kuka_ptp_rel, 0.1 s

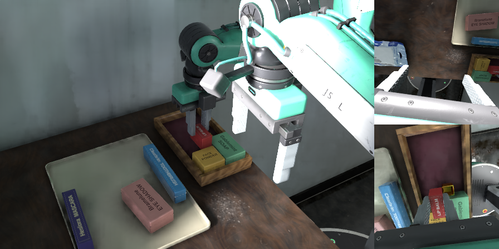R joints -9 4 3 110 4 -101 82, 396 -289 73, 0 0 -100, -99 -11 0, 25. L joints 46 17 -72 111 51 -105 82, 424 -9 240, 0 0 -100, 0 -100 0, 110. Torso joints 850. Camera 696 360 620, -31 -74 -60, -92 39 0

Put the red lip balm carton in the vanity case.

R: PTP_REL {A1 -0.12, A2 -0.05, A3 -0.02, A4 -0.28, A5 -0.05, A6 0.41, A7 -0.01}
R: GRIP(0.0)
